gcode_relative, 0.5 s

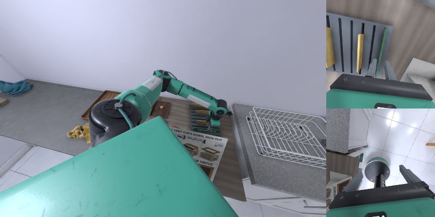R 430 -332 292, 0 0 -100, -34 -94 0, 110. L 596 249 83, 0 0 -100, -62 -78 0, 24. Base. Head 58 48. Camera 98 65 751, 35 57 -75, 85 -53 0

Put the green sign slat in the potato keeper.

T1 G91 G1 X-0.3 Y0.2 Z0.2
T2 G91 G1 X0.7 Y-0.4 Z-11.7
